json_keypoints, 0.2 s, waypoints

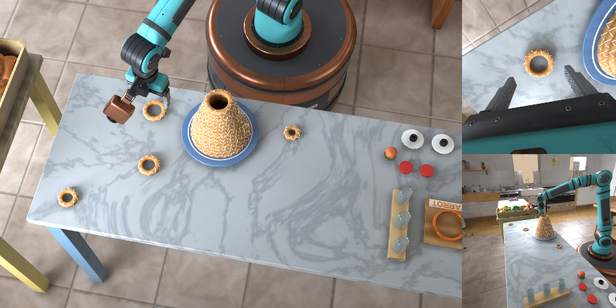R 692 -213 80, 0 0 -100, 7 100 0, 88. Camera 1485 315 1620, -41 -15 -90, -33 95 -1
{"arm": {"points": [692.4, -213.4, 200.1, 688.4, -266.8, 79.9, 696.1, -159.0, 80.3]}}

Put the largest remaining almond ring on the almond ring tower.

{"arm": {"points": [693.1, -213.3, 169.6, 689.3, -267.5, 49.8, 697.0, -159.7, 49.5]}}
